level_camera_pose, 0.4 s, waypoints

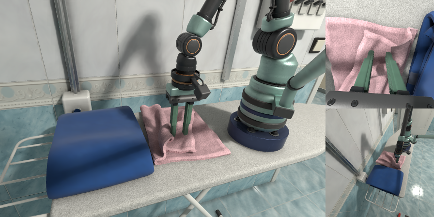R 61 305 441, 0 100 0, -96 0 -27, 24. Camera 1244, 2 47 88, 100 -5 0
R515576360500600500404500473024

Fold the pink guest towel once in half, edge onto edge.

R515576360500600500400500493024
